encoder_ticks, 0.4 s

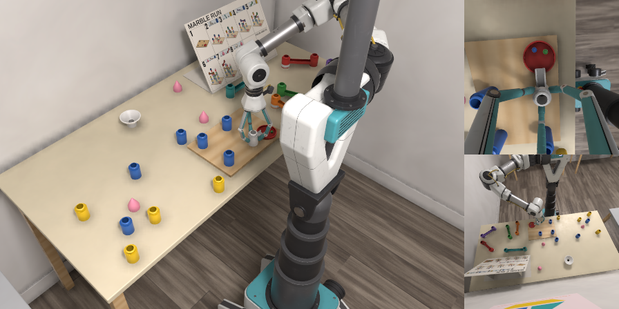R joints 96 54 -122 117 -101 64 99, 380 -209 810, -1 -1 -100, -82 57 0, 31, tips 0 -22 199, 20 11 199, -19 10 199. Torso joints 376. Base. Camera -320 688 1873, 47 -52 -71, -75 -67 0
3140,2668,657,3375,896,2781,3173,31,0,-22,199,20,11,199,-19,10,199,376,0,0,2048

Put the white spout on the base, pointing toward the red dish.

3138,2665,653,3371,893,2776,3174,19,0,-20,198,16,9,198,-15,9,198,376,0,0,2048
